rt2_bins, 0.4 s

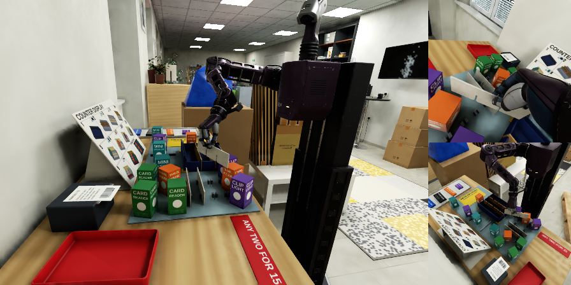R 444 85 150, -4 27 -96, 93 36 6, 0, tips 12 33 104, 19 43 106, 5 45 105, -8 34 48, -18 34 43. Base. Camera 583 772 386, -21 -93 -30, -98 21 4

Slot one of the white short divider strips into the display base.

0 128 98 145 128 127 186 255 128 128 128 128 128 128 128 128 128 128 128 128 128 128 128 128 128 128
